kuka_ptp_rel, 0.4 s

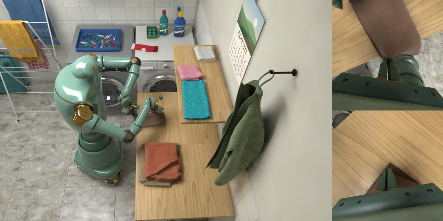R joints 63 14 -63 89 70 -94 36, 564 5 890, 38 28 -88, 78 -61 15, 3. L joints 101 3 -111 116 99 -95 107, 360 -18 892, 27 5 -96, -59 -78 -20, 5. Torso joints 309. Base. Camera 490 -1166 2450, 6 60 -80, 100 -6 3

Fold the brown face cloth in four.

R: PTP_REL {A1 -0.62, A2 -0.93, A3 -0.32, A4 -1.47, A5 -1.13, A6 1.53, A7 -0.78}
R: GRIP(0.0)
L: PTP_REL {A1 -1.10, A2 1.14, A3 -0.67, A4 0.42, A5 -1.48, A6 0.78, A7 -0.66}
L: GRIP(6.6)
